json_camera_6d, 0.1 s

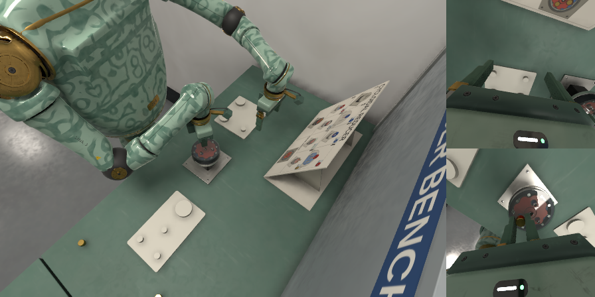R -69 -28 834, 1 54 84, 32 80 -51, 19. L 166 -115 894, 1 54 84, -64 65 -41, 108. Base. Camera 806, -1 -54 -84
{"right": {"position": [-0.069, -0.028, 0.834], "rotation": [0.949, -0.269, 0.164, 0.315, 0.801, -0.509], "gripper": 0.019}, "left": {"position": [0.166, -0.115, 0.894], "rotation": [0.769, 0.535, -0.349, -0.639, 0.652, -0.409], "gripper": 0.108}, "base": [0.000, 0.000, 0.000]}

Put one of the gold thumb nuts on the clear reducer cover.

{"right": {"position": [-0.069, -0.028, 0.835], "rotation": [0.914, -0.345, 0.212, 0.405, 0.771, -0.491], "gripper": 0.034}, "left": {"position": [0.166, -0.115, 0.894], "rotation": [0.770, 0.535, -0.347, -0.638, 0.652, -0.410], "gripper": 0.108}, "base": [0.000, 0.000, 0.000]}
